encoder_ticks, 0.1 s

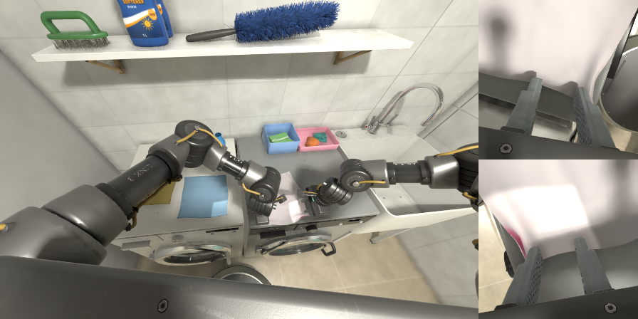R joints 82 42 -123 112 -43 -24 50, 448 -260 335, 17 14 -98, 96 18 19, 34. L joints 77 -11 -115 95 -69 -28 116, 398 -56 336, 22 -6 -97, -96 -19 -21, 35. Torso joints 865. Base. Head 5 50. Camera 127 6 1007, 64 6 -77, 9 -100 0
2986,2524,645,3324,1554,1775,2620,34,2921,1925,738,3132,1267,1725,3373,35,865,0,0,2048,2106,2616

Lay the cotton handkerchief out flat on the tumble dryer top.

2992,2484,644,3280,1504,1838,2651,37,2921,1926,737,3132,1268,1725,3372,35,865,0,0,2048,2106,2616
